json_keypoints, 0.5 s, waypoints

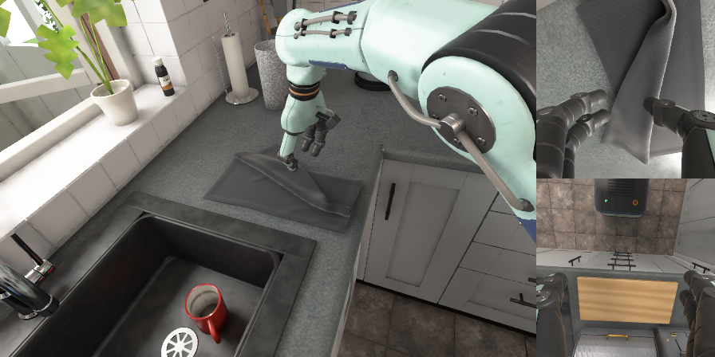R 528 65 1260, 0 0 -100, 0 100 0, 152, tips 0 -92 177, 15 90 178, -15 90 178. L 455 772 994, 9 11 -99, -96 28 -6, 48, tips 0 36 177, 15 -35 178, -15 -35 178. Camera -76 560 1449, 64 38 -67, 40 -91 -13
{"right": {"points": [527.7, 64.7, 1379.7, 527.6, -21.2, 1259.5, 527.9, 151.1, 1259.8], "thumb": [0.0, -91.8, 176.7], "index": [15.2, 90.1, 178.2], "middle": [-15.2, 90.1, 178.2]}, "left": {"points": [443.7, 758.4, 1113.2, 422.0, 781.2, 992.5, 487.0, 762.1, 996.3], "thumb": [0.0, 35.8, 176.7], "index": [15.2, -34.6, 178.3], "middle": [-15.2, -34.5, 178.3]}}

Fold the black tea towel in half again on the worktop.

{"right": {"points": [527.9, 64.7, 1379.4, 527.7, -21.3, 1259.3, 528.0, 151.0, 1259.5]}, "left": {"points": [508.2, 852.6, 1092.6, 510.5, 898.7, 976.8, 564.4, 858.0, 981.5], "thumb": [0.0, 35.5, 176.7], "middle": [-15.2, -34.6, 178.6]}}
